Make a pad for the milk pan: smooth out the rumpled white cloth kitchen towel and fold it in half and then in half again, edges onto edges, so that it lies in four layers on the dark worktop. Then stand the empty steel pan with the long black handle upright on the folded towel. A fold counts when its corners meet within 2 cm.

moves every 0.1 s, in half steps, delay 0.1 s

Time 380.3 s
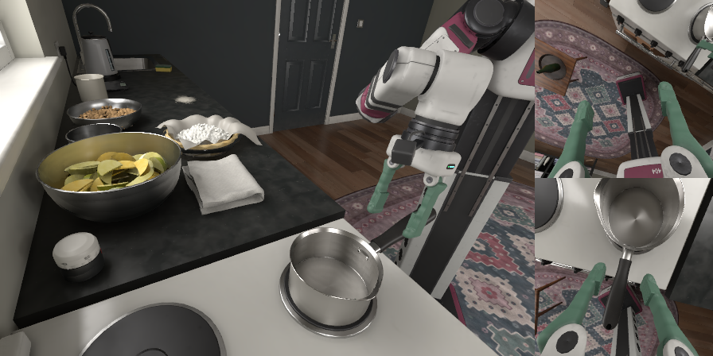C531 R554570338484597484453506588056e562541402 L629506309500600500404500530100e674470346

hold
R500502500
R500506500
R500516500503500500500
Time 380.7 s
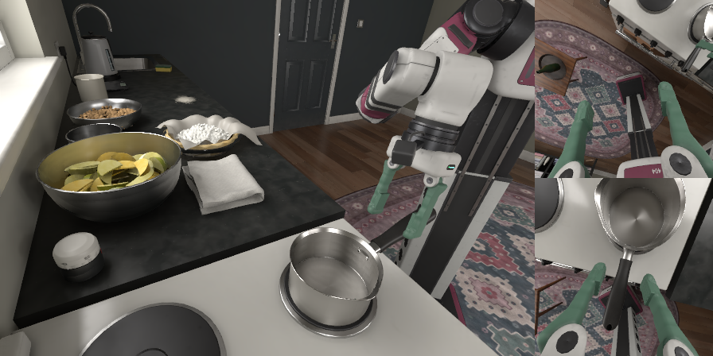C531 R554571338484597484453507588056e562542402 L629506310500600500404500530100e674470346

R500526500506500500500
R500538500508500499500
R497546500511500499500
R498542499
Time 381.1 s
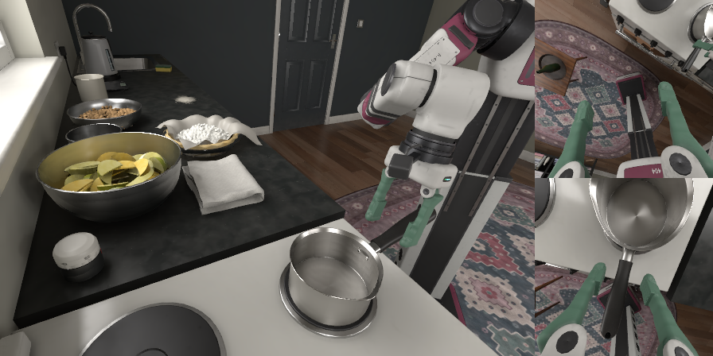C531 R554575338484598487453504588056e564544401 L629506310500600500404500530100e674470346

R501534498504500498500
R502526501
R500516500
hold
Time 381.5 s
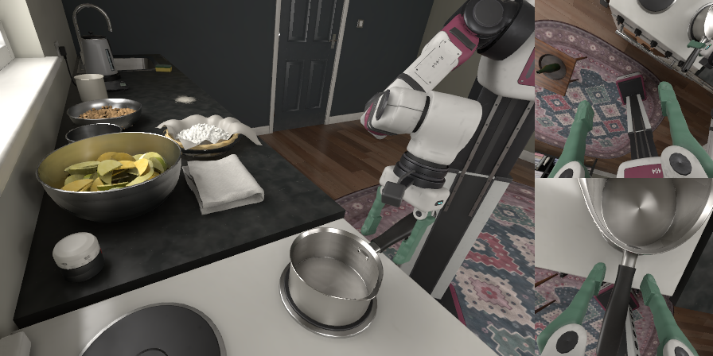C531 R554584337486599493453500588056e567546400 L629506310500600500404500530100e674470346

R502504501
hold
hold
R500502500498500499460
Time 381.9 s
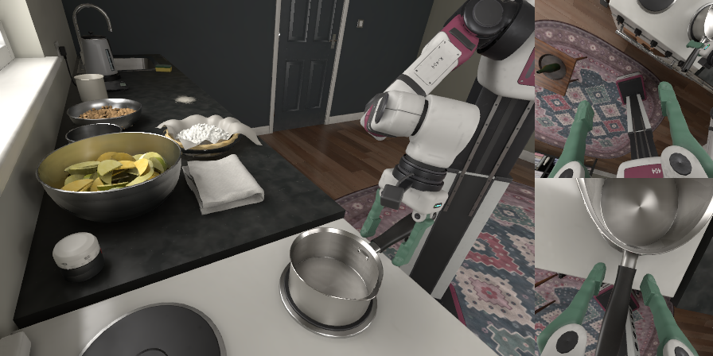C531 R554584338485599492453500588056e567546400 L629506310500600500404500530100e674470346

R500502500498500499460
R500502500500500500460 Le501502498
hold
hold
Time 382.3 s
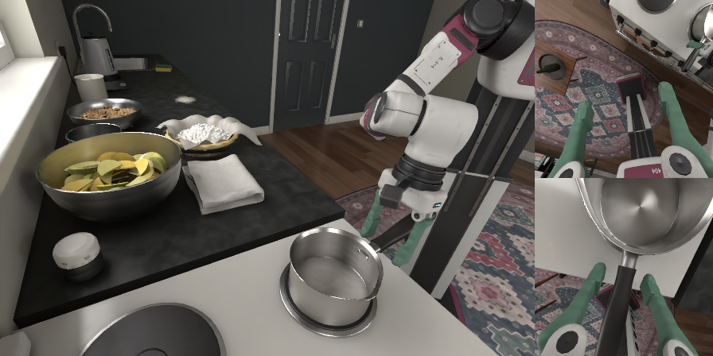C531 R554584338486599492453500588055e567546400 L629505310500600500404500530100e674470346

R500502500500500500460
R500502500500500500460
hold
hold
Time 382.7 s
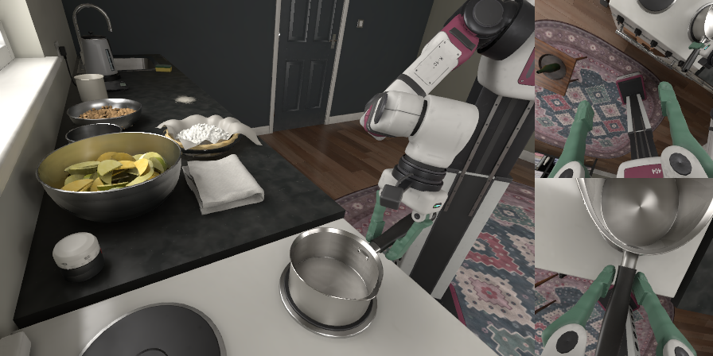C531 R554585338486599492453500588023e567546400 L629506310500600500404500530100e674470346

R500500500
hold
hold
hold
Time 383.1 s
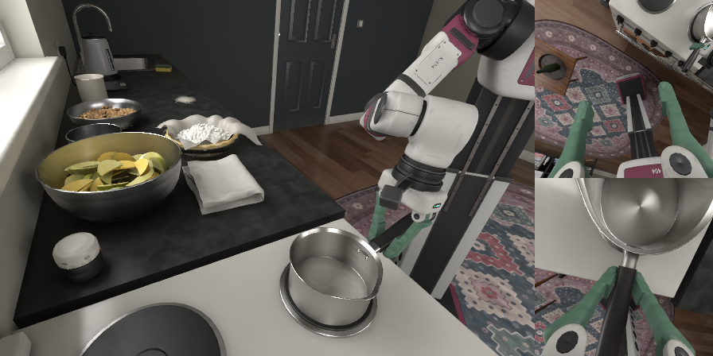C531 R554585338486599492453500588018e567546400 L629506310500600500404500530100e674470346

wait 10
R500496500
R500490503
R499478504
R498470509501500498500
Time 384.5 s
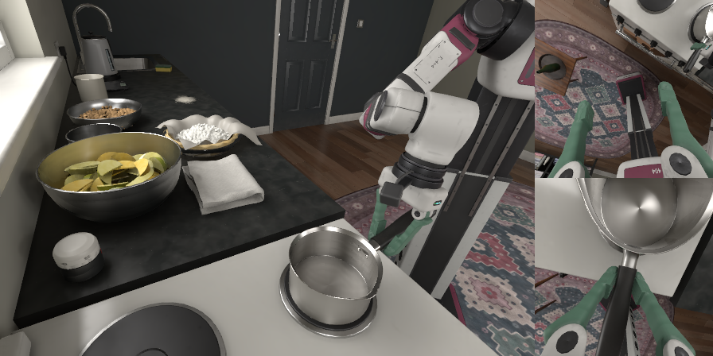C531 R554583338486599492453500588018e567546400 L629506309500600500404500530100e674470346

R499468507
R500474506
hold
hold
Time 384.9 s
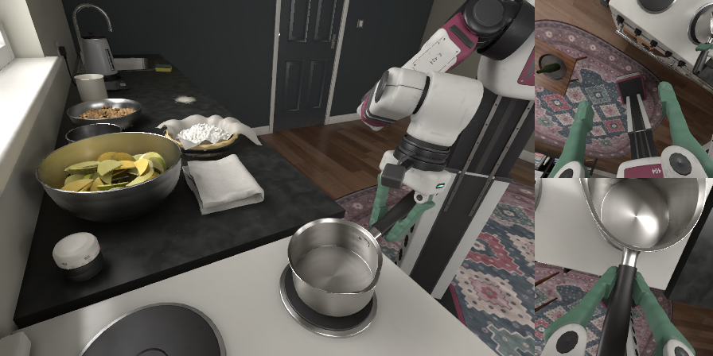C531 R553577339487599493453500588018e564543400 L629506310500600500404500530100e674470346

hold
R500506500
R500514500
R502522501
R502526501
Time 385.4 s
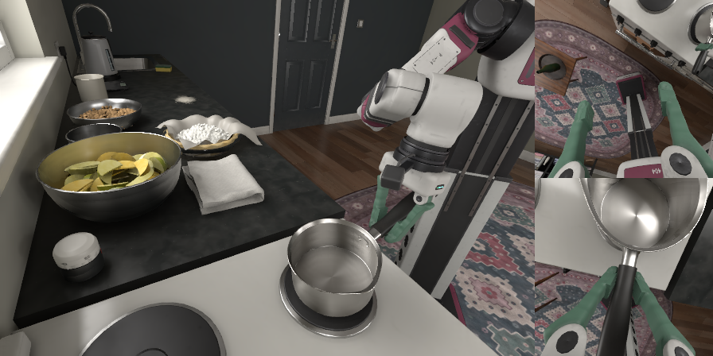C531 R553578339487599493453500588017e565543400 L629506310500600500404500530100e674470346

R500524500
R500520500
R500514500499500502500
R500508500
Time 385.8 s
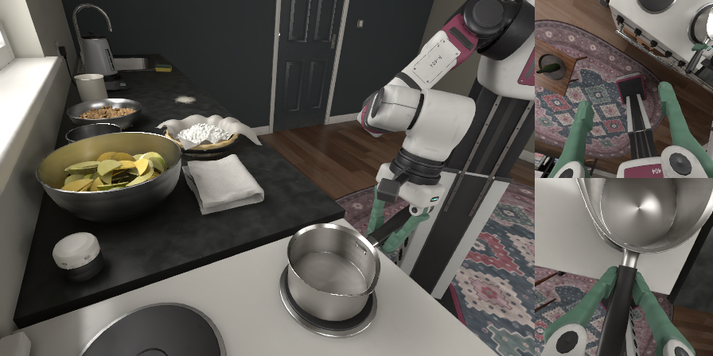C531 R553583339487599493453500588017e566545401 L629506310500600500404500530100e674470346

R501504498
hold
hold
R500500500
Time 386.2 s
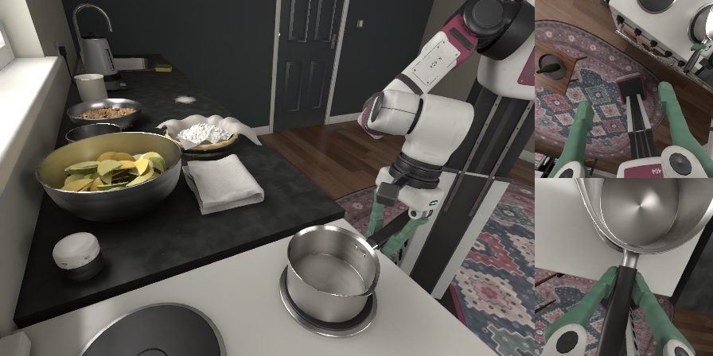C531 R553584339486599492453500588017e566546401 L629506310500600500404500530100e674470346

hold
hold
R500500503
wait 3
R502500501500500500523
hold
hold
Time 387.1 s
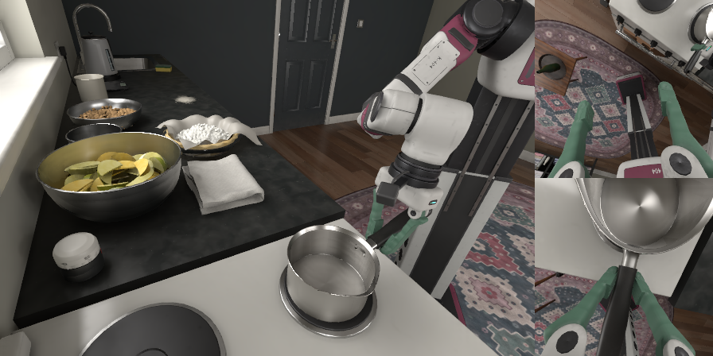C531 R553584339486599492453500588017e566546402 L629506310500600500404500530100e674470346

hold
hold
R500502500
hold
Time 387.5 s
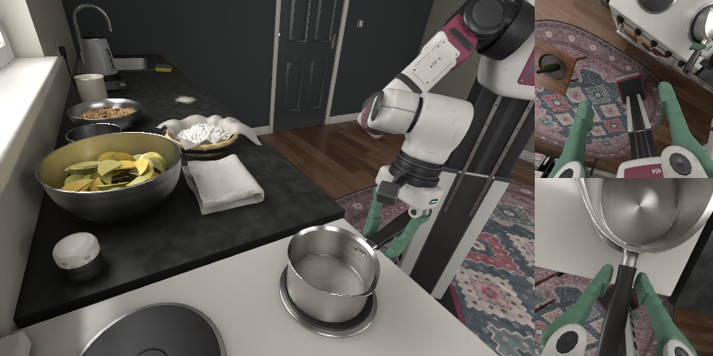C531 R554584339486599492453500588039e566546402 L629506310500600500404500530100e674470346

hold
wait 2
R500500500
hold
R500496500
